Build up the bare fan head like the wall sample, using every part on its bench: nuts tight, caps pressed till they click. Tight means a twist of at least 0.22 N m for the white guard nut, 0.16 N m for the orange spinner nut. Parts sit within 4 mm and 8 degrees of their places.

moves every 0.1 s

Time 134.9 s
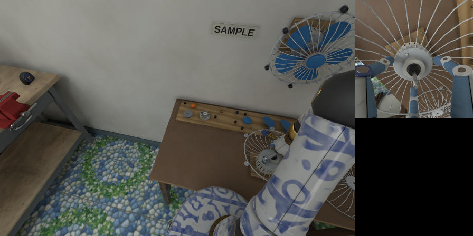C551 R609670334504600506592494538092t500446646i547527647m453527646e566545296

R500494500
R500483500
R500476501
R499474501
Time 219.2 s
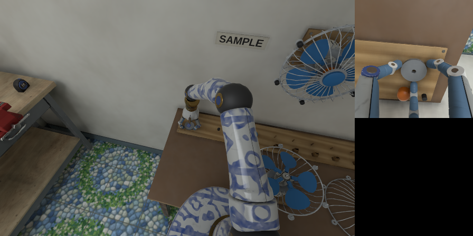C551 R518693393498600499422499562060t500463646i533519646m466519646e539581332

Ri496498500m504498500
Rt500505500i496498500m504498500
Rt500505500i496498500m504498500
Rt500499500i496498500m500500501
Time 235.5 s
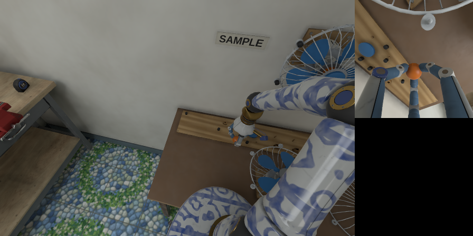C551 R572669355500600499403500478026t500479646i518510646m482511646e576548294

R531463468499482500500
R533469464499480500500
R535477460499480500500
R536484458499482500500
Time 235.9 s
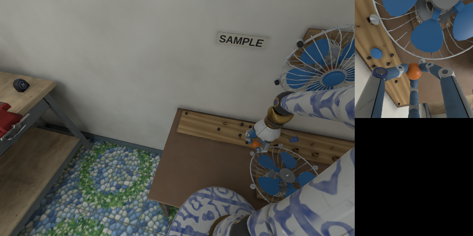C551 R587654338501600499414500449026t500479646i518510646m482511646e574539276

R535490457499483500500
R535496455499484500500i475488485m525483483
R534500455499485500500
R532502458499486500500
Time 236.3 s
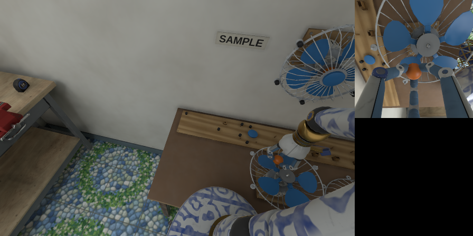C551 R602652319501600499429500430026t500479646i518510646m482511646e572536264

R525505467499489500500e507501483
R515508479499494500500e514504486
R507508491499497500500e512504492
Re506502497
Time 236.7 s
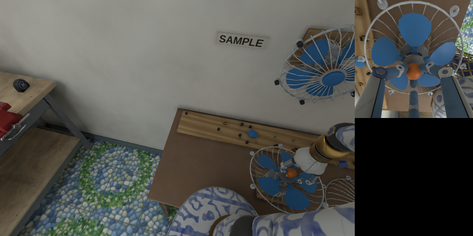C551 R610655309500600499437499422026t500479646i518510646m482510646e576537258

R500501500500500499500
hold
hold
R500504500
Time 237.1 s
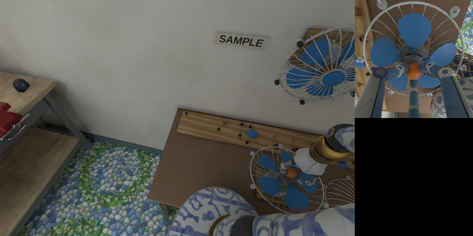C551 R610655309501600499437500422026t500479646i518510646m482510646e576537258

R499508500i475489486e510504499
R499508501e512505498
R500506501500502500500e509504498
R500503500500514500500
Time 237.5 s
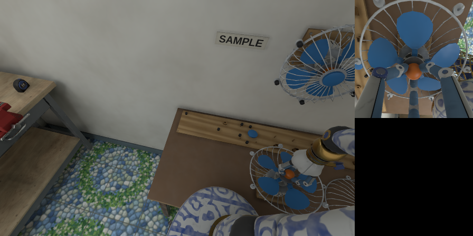C551 R610658309501600499436500423026t500479646i518510646m482511646e580539258

R500501500500528500500
R500502500500542500500
R500502499500551500500
R500502499500556500500
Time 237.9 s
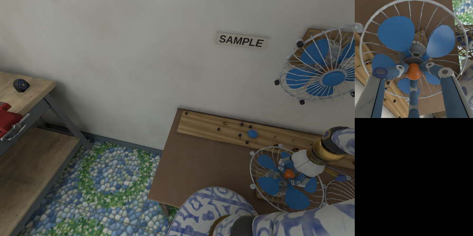C551 R610658309500600499405500469026t500479646i518510646m481511646e577538261

R500502500500556500500
R500502500500557500500
R499502500500557501500
R499502500500557501500
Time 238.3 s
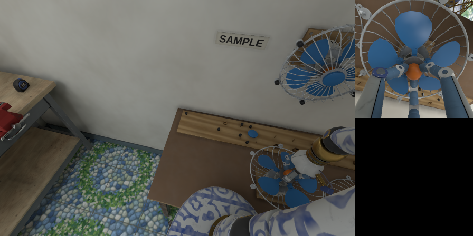C551 R609658309499600499413499549026t500479646i518510646m481511646e573537264

R500502500499557500500
R500502500499557500500
R500502500500557500500
R500502500500556500500
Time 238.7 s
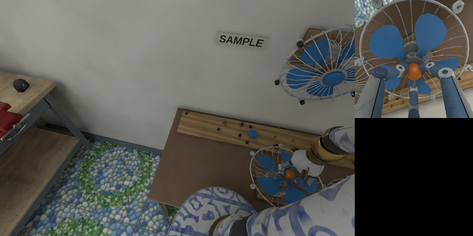C551 R608658309499600500478500597026t500479646i518510646m481511646e570536268

R501502500500557500500
R501502500500557501500
R501502500500557500500
R501502500500556500500
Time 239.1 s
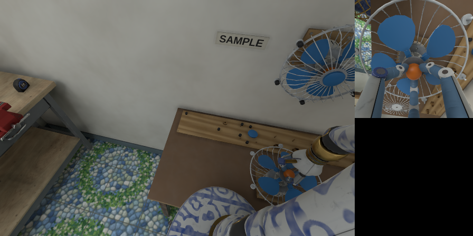C551 R608658310499600501557500582026t500479646i518510646m482511646e568536270

R500502500500556500500
R501502500500557500500
R501502500500557500500
R501502499500557500500
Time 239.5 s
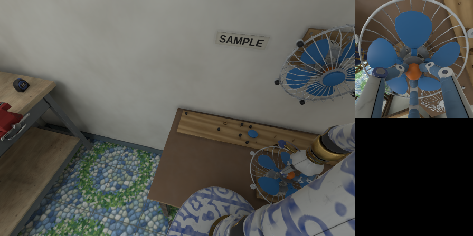C551 R609658310500600502599499513026t500479646i518510646m482511646e567536273

R501502499500557500500
R501502500500556500500
R501502500500556500500e500500503
R501502499500557500500
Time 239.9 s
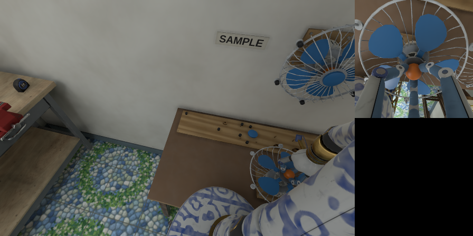C551 R610658310501600501583500444026t500479646i518510646m482511646e566536274

R501502499500557499500
R500502499500557499500i476490486m526483482
R500501499500556500500
R500501499500557500500
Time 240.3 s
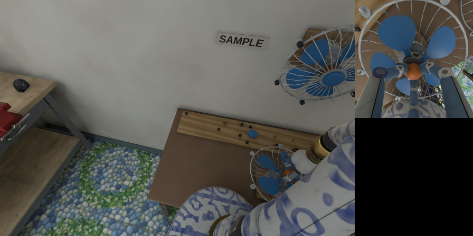C551 R610658309502600500504499400026t500479646i518510646m481510646e564536276

R500501499500557500500
R500501499500556500500
R499502499500554500500
R499502499500543500500e487503518
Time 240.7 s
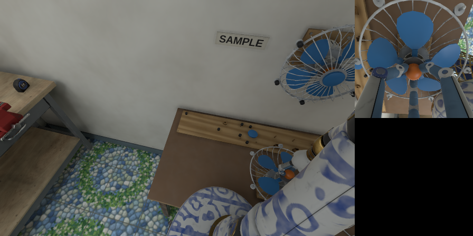C551 R610658309501600499437500422026t500479646i517510645m481510646e562536278

R499501499499529500500e481505526
R499501500499515500500t499520490i477491487m527484482
Re494502508
R500501500500501500500
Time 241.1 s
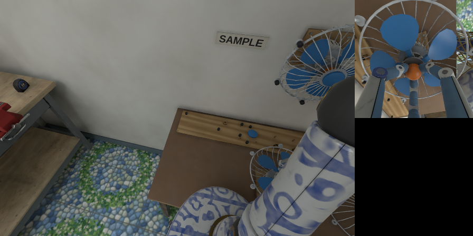C551 R610658309500600499413500450026t500479646i517510645m481510646e557538285

hold
Rt499515493i482492491m521487487
Rt500505498i494497498m508495497
Rt500499500i501500500m499500500
Rt500499500i501501500m499500500e498501504
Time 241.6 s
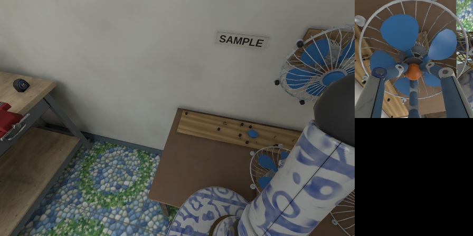C551 R610658309501600498413500450029t500478646i519511646m479511647e557538285

Rt500498500i501501500m499501500
Rt500498500i501501500m499501500
Rt500495500i504503500m495503500
Rt500494500i506504500m495503500
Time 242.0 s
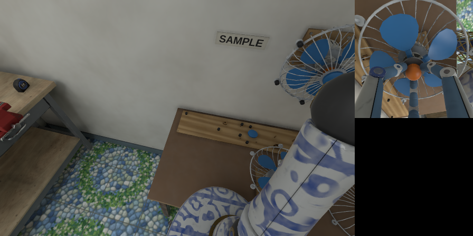C551 R610659309500600498413500450036t500474646i521513646m477513647e556538286

Ri505503501m497503500
hold
R500499500500498500500
R500499500500486500500
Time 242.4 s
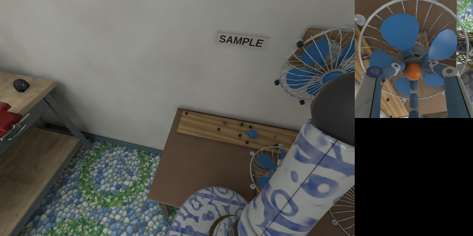C551 R610658309500600498415499447043t500470646i525515647m475515647e556538286

R500500500500472500500
R500500500500459500500
R500500500500450500500t500500501
R500500500500445500500
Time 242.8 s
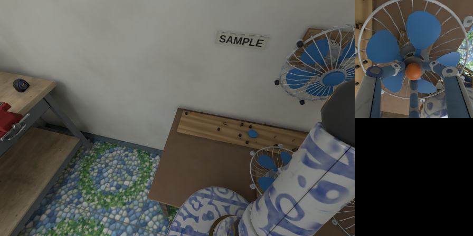C551 R610659309501600499464499407043t500470646i525515647m475515647e558537284

R501500500500444500500
R500499500500444500500
R500499500500444500500
R500499500501445500500
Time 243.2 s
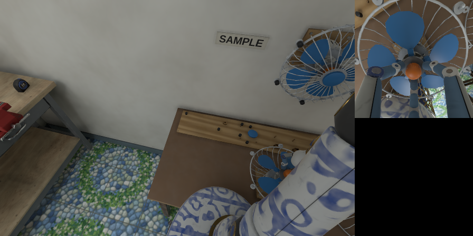C551 R610658310502600500545499411043t500470647i525515647m475515647e560537281

R500500500500444500500
R500500499500444500500
R500500500500445501500
R500500500500445501500
